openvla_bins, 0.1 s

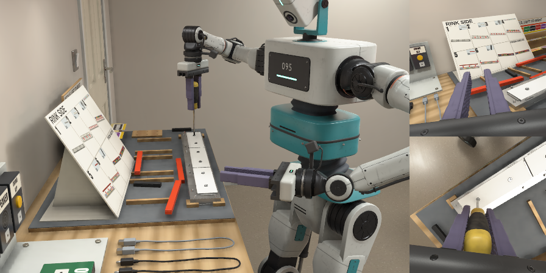R -39 -114 1728, 1 96 29, -59 24 -77, 29. L 54 90 1115, -94 -8 33, 34 -27 90, 24. Base. Camera 531, -1 -96 -28

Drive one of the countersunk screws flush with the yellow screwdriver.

128 130 129 128 128 128 37 128 128 128 128 128 128 48 128 128 128
